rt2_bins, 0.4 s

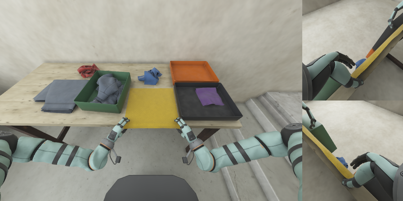R 419 -145 803, 74 33 -59, 54 24 81, 43, tips 13 12 105, 18 69 105, 4 67 105. L 421 136 801, 73 -36 -59, -53 26 -81, 44, tips 13 -11 104, 18 -67 105, 4 -68 105. Base. Head 0 40. Camera 168 0 1319, 64 0 -77, 0 -100 0

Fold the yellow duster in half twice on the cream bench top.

0 127 129 130 128 128 128 184 128 138 128 128 118 128 128 118 128 126 127 131 128 128 128 185 128 118 128 128 138 128 128 138 128 128 128 128 128 128
